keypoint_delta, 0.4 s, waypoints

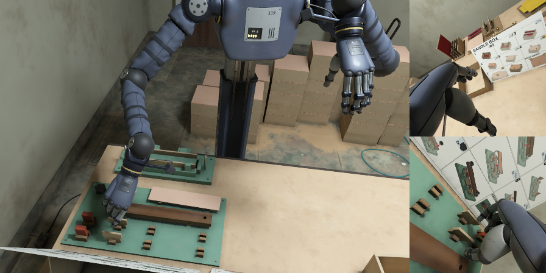R -229 825 609, -37 93 5, -13 0 -99, 38, tips 14 11 124, 15 85 125, 6 44 74, -10 40 66, -22 39 60. L 338 439 683, 0 100 0, -14 0 99, 96, tips 15 12 123, 21 -106 124, 4 -106 125, -13 -107 122, -28 -104 102. Base. Camera 902, 2 65 76, 100 -3 0

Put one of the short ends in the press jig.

R501508500496500476502500523t500516500i500481500m500500500r500500500l500500500 L500500500 B500500500
